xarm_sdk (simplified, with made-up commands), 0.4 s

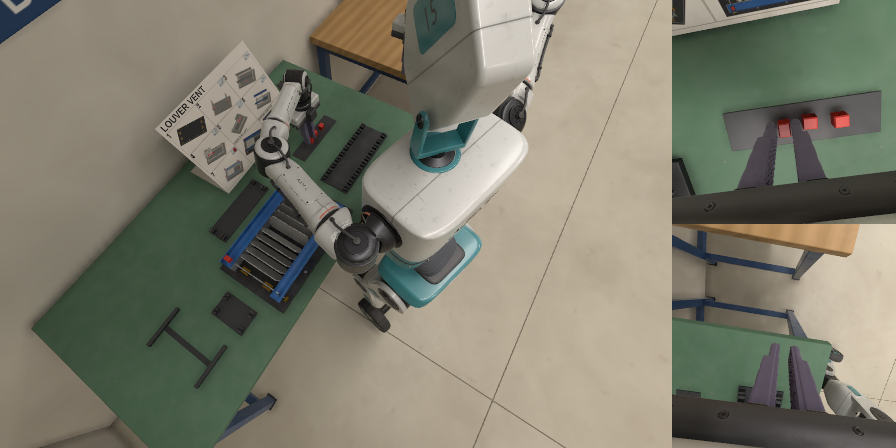R 438 -370 155, 0 -1 -100, -96 -27 1, 13. L 556 5 25, -1 0 -100, 26 -97 0, 20. Base. Camera -96 371 929, 33 -21 -92, -67 -74 -7
right.set_servo_cartesian([438.4, -370.1, 155.1, 179.7, -0.3, -74.1])
right.set_gripper_position(88)
left.set_servo_cartesian([555.9, 5.1, 24.8, -179.9, 0.3, 14.9])
left.set_gripper_position(133)
base.move(0.0, 0.0, 0.0)

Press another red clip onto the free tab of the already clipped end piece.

right.set_servo_cartesian([438.3, -370.1, 155.2, 179.7, -0.3, -74.1])
left.set_servo_cartesian([555.9, 4.5, 16.6, -179.9, 0.2, 14.9])
left.set_gripper_position(1)
